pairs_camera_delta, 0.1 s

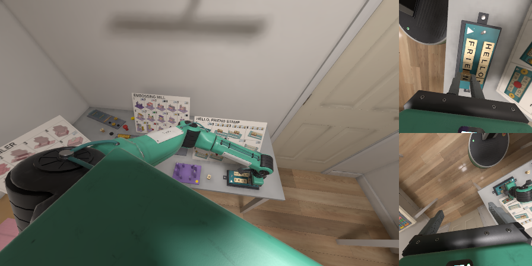R 528 176 282, 0 62 78, -88 -38 30, 110. L 292 270 760, 0 62 78, 15 -77 62, 23. Base. Head 29 52. Camera 825, 0 -62 -78

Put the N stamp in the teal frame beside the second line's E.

R: position x=+0 y=+0 z=+0 | L: position x=+0 y=+1 z=+1 rotation rx=-0.3 ry=-0.2 rz=-0.2 grip=-23 | base forward=+0 left=+0 turn_left=+0.0
